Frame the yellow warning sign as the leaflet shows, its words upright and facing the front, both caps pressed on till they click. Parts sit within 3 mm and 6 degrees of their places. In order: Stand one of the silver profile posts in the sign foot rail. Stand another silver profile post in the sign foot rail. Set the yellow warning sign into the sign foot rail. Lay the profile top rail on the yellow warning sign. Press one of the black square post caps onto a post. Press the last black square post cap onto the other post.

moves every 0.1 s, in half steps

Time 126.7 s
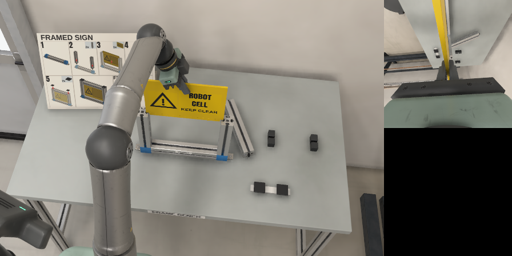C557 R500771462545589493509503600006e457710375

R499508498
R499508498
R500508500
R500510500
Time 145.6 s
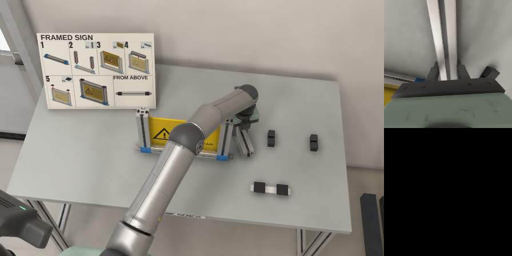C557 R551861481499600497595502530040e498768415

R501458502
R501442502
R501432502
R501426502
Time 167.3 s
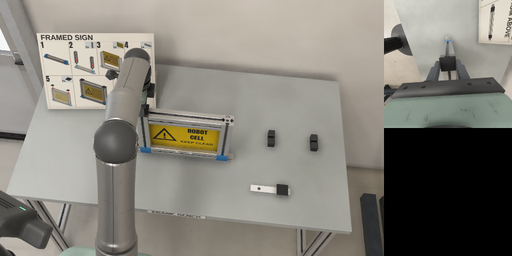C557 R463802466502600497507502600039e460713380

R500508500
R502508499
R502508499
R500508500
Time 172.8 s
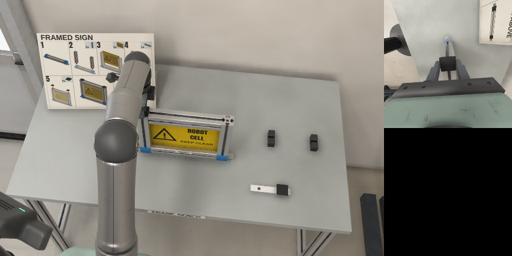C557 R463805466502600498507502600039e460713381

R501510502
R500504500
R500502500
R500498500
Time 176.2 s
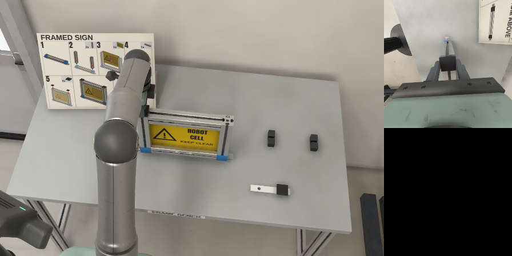C557 R463803466502600498507502600039e460713380

R500508500
R500508500
R500506500
R500506500
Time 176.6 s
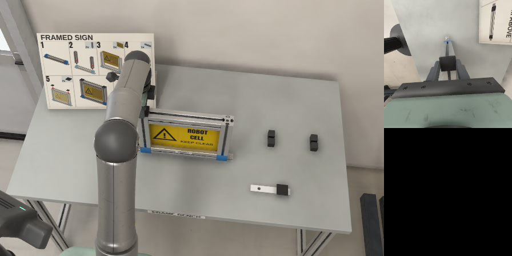C557 R463805466502600498507502600039e460713381

R500506500
hold
R501504502
hold
R500500500
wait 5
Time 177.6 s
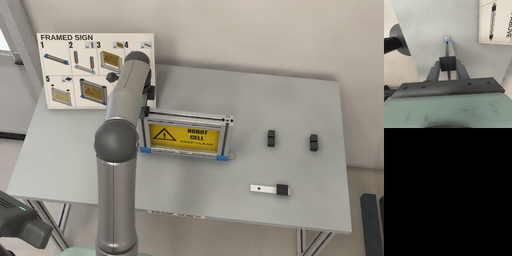C557 R463805466503600498507502600039e460713381

R500500500500500500514
R500500500500500500511
hold
hold
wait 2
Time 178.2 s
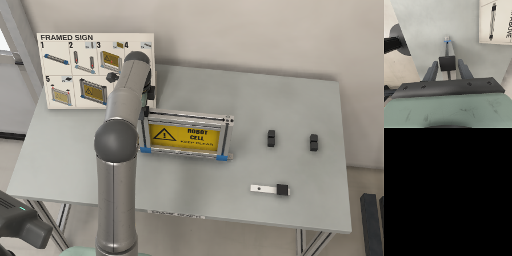C557 R463805466503600498507502600050e460713381

R500496500
R500492500
R500490500
R500490500
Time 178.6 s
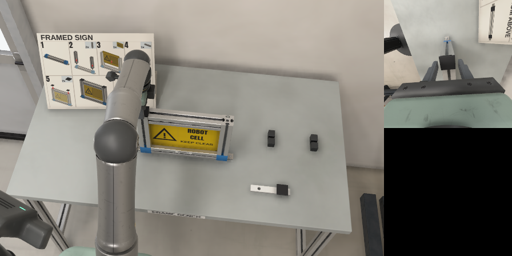C557 R464803466503600498507502600050e460713380

R500492500
R500494500
hold
hold
hold
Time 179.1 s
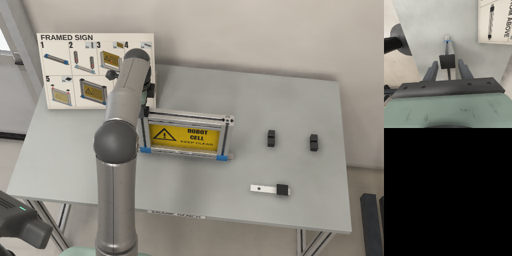C557 R463802466503600498507502600050e460713380

R500504500
R500508500
R500510500
R500510500
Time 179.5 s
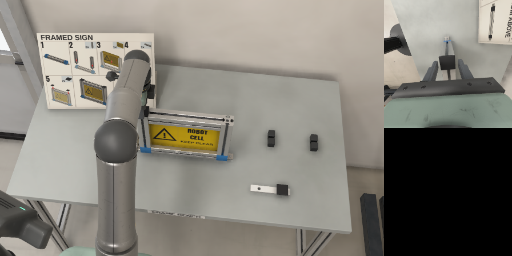C557 R463804466503600498507502600050e460713380

R500508500
R500506500
hold
hold
hold
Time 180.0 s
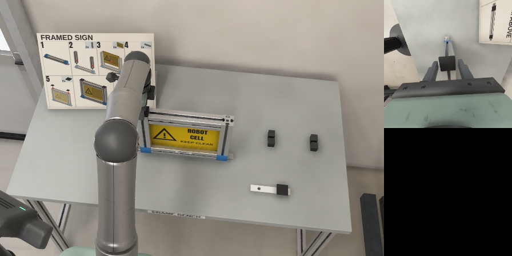C557 R463805466503600498507502600050e460713381

R500500500500500500460
R500500500500500500460
R500500500500500500461
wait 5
R500498500
hold
R500496500
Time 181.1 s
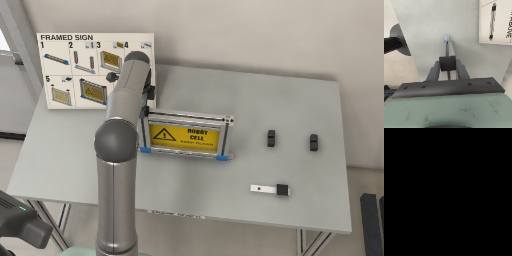C557 R463805466503600498507502600039e460713381

R500494500
hold
hold
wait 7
R500500500
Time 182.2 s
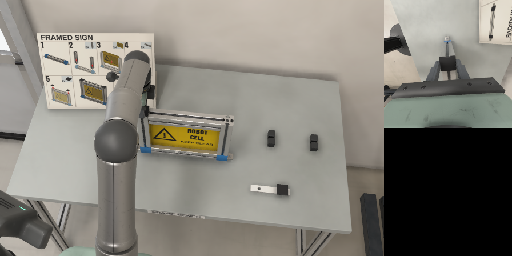C557 R463804466503600498507502600039e460713381

R499504498
R499506498
R499504498
hold
R500506500
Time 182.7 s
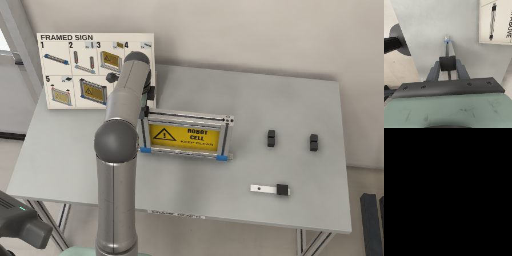C557 R463805466503600498507501600039e460713381

hold
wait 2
R500502500498500501516
hold
R500500500
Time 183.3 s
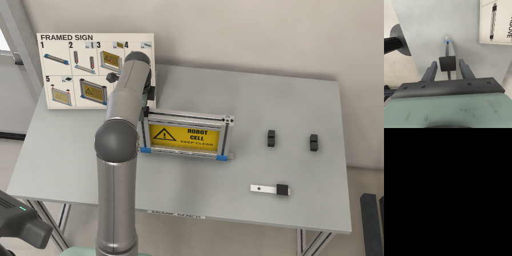C557 R463805466502600498507502600055e460713381

hold
R502492499
R504484498
R506470494
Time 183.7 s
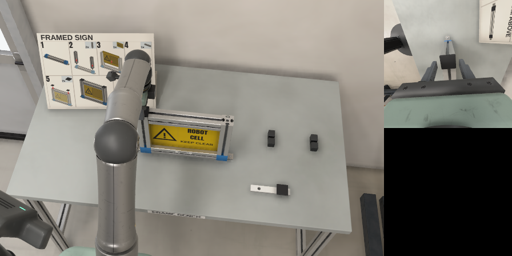C557 R464802465502600498507502600055e460713380

R508464494
R507470496
R504480500
R502490499
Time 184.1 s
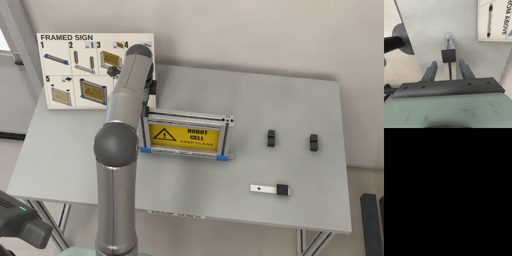C557 R465796465502600498507502600055e460711378

hold
R500500500
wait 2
R505500497
R511502494
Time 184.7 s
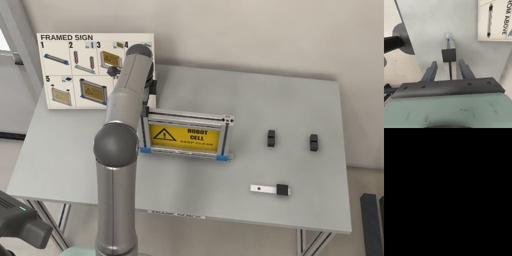C557 R466796464502600497507502600055e461711377

R522502490
R531502486
R542502477
R553502472
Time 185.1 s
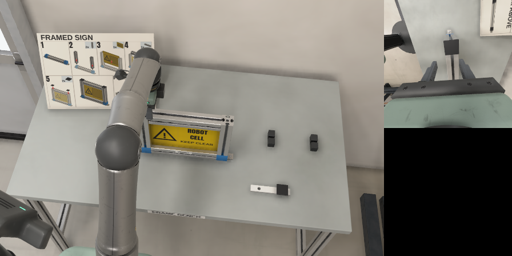C557 R472797461502600498507502600055e462710375

R566502467
R573504463
R575504462
R575504462
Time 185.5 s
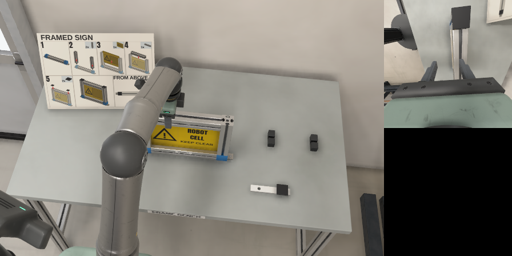C557 R488798453502600498507502600055e466708370

R575504462
R577504461
R577504461
R577506461
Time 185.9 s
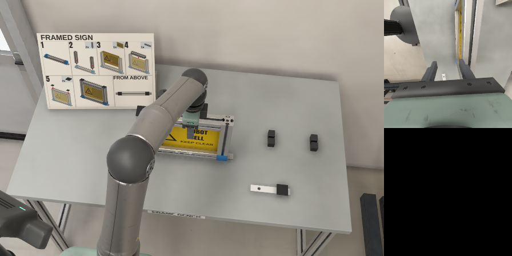C557 R505799444502600498507502600055e470708367

R575508462
R576510464
R575516467
R574522470
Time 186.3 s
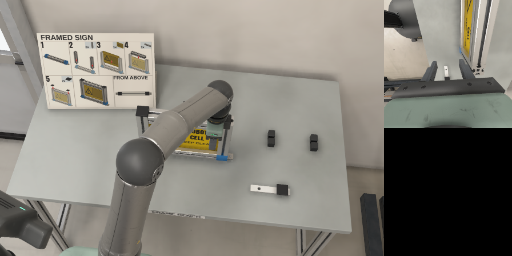C557 R522801436502600498507502600055e475709366

R572528473
R570534479
R569540481
R569544486
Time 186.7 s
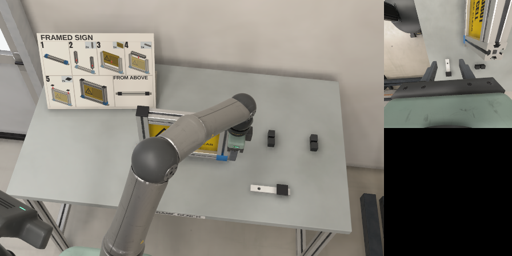C557 R538809431502600497507502600055e483712370

R568548487
R566550488
R567552489
R568554491
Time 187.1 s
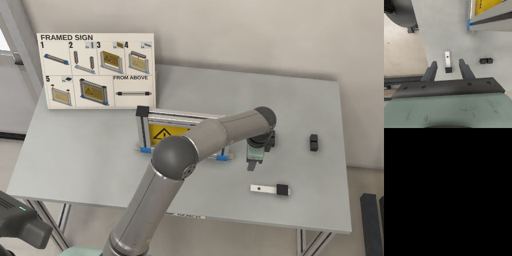C557 R553820428502600497507503600055e493719375

R568554491
R567552489
R567552489e546542519
R567552489e546546519
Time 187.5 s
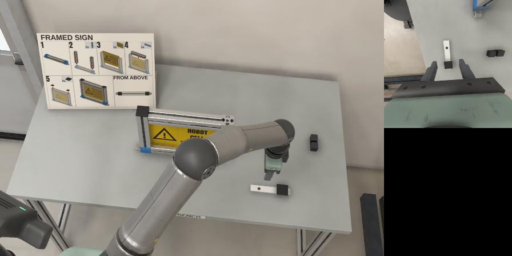C557 R568832426502600497507502600055e505728379

R567554489
R564554489
R550558492
R536564495
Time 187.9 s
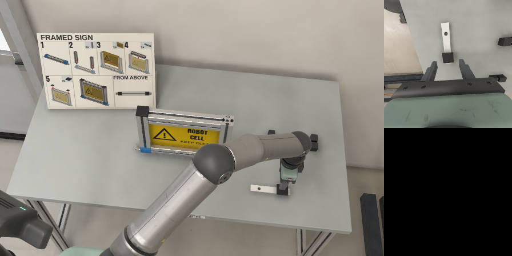C557 R582844423502600497507503600055e516740382

R520564496
R508560498
R500550500
R499540503
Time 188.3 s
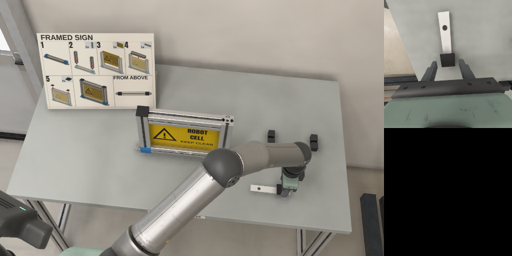C557 R585857423502600497507502600055e521748384

R498526501
R500514500
R500508500
hold
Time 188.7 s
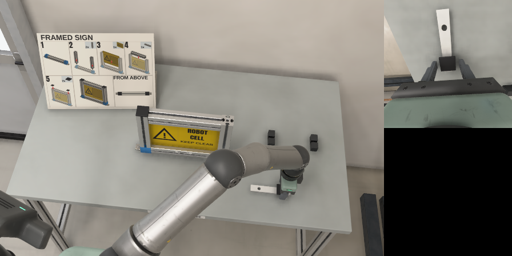C557 R585862423502600497507502600055e522750384

hold
hold
hold
R499498498
R498496496
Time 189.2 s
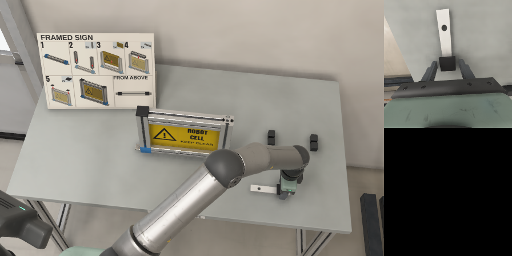C557 R584861423502600498507502600055e522750384

hold
R500500500
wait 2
R500500500500500500460
R500500500500500500460
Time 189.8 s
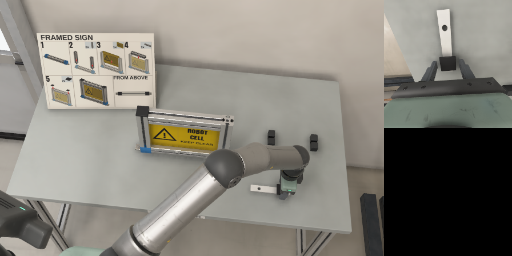C557 R584861423502600498507502600050e522749384

R500500500500500500460
R500500500500500500490
R500500500500500500490
R500500500500500500490
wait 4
R500496500
R500488500
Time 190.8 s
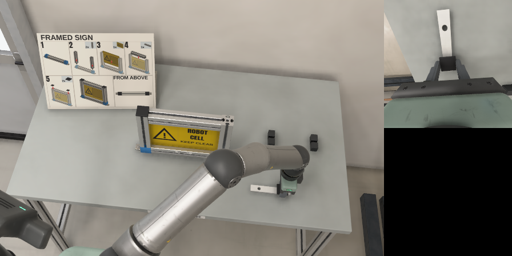C557 R584861423502600498507502600039e522749384

R499476498
R499464498
R498452501
R495444503
